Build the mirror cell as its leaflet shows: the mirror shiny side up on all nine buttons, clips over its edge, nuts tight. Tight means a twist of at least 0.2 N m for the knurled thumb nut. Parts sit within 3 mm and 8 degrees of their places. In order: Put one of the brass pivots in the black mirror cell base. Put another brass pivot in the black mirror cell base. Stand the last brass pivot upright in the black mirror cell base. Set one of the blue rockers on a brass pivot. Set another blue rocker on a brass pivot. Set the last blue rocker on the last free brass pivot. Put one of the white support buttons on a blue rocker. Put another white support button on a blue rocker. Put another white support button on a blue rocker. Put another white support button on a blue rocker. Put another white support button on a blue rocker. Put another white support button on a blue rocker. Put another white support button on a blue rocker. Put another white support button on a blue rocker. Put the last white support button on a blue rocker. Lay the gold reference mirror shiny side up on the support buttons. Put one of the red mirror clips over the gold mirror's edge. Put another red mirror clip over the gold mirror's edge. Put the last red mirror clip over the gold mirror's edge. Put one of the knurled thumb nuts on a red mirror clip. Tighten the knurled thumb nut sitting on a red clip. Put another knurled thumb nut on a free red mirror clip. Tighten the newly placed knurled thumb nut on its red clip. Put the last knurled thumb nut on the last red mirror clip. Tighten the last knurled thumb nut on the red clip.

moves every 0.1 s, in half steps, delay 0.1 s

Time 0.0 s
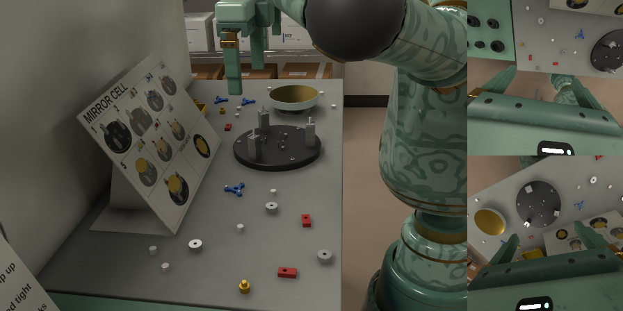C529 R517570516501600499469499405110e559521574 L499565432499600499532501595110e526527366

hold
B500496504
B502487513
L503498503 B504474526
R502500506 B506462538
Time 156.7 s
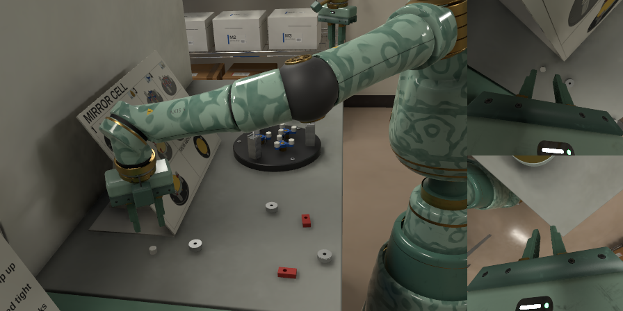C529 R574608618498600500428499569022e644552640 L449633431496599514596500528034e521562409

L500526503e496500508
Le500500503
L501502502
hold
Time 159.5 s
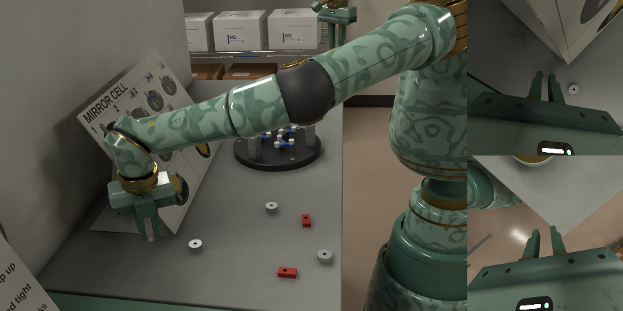C529 R574608618498600500428499569022e644552640 L449636432494599514596501529013e520563410

L545424574
L558450589
L564474603e502484496
L567486610e495486507
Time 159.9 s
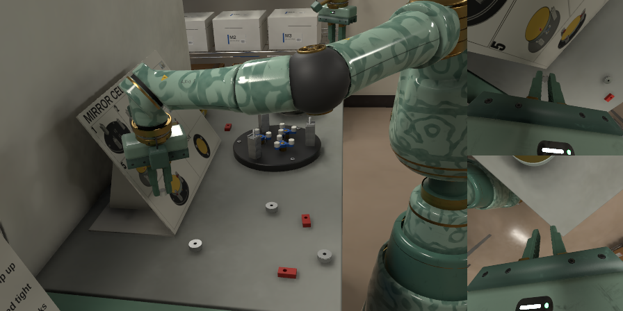C529 R574608618498600500428499569022e644552640 L457620446494599513596502529013e524558404

L567488613e487490516
L566486612e482492522
L566490612e472494536
L567488616e469490544
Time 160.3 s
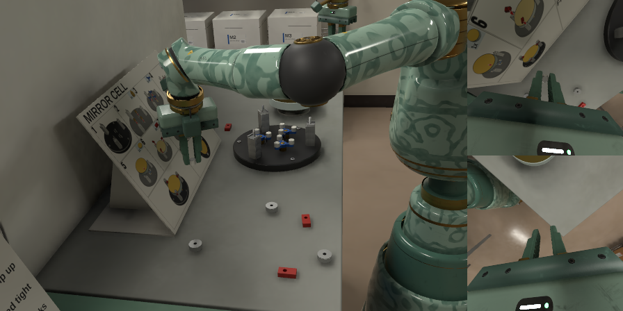C529 R574608618498600500428499569022e644552640 L471618468494599513596502529013e522555407

L567490616e465488555
L565490617
L564490613
L564494613
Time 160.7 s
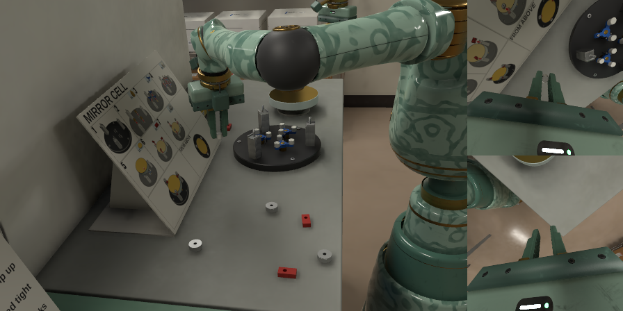C529 R574608618498600500428499569022e644551640 L484615492494599513596502529013e515553418

L562500610
L561512608
L550536589
L538558565
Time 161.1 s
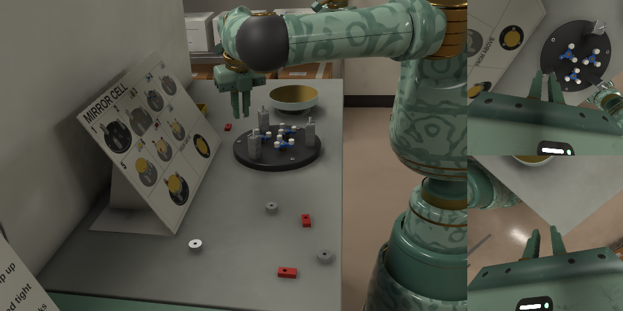C529 R574608618498600500428499569022e644551640 L497616516495599513596501529013e508552436

L523564538
L511556517
L504542502
L502530499
